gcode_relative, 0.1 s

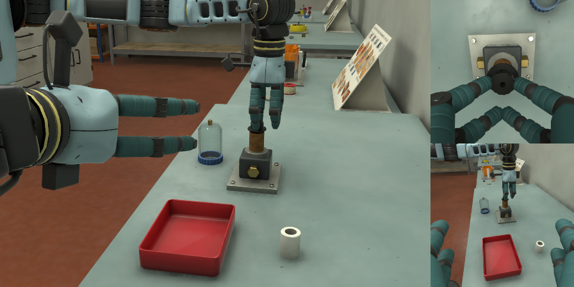R 573 -167 264, -2 97 -24, 100 2 -1, 112, tips 19 -66 131, 19 66 131, -19 66 131, -19 -66 131. L 594 280 126, 0 0 -100, -15 99 0, 20, tips 18 18 130, 19 -18 131, -19 -5 127, -19 6 127. Base. Camera 834 -560 410, -36 86 -35, 92 38 0

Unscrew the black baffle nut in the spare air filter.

T2 G91 G1 X-1.9 Y3.0 Z0.1 A-0.1 B0.1 C10.0 S4.6
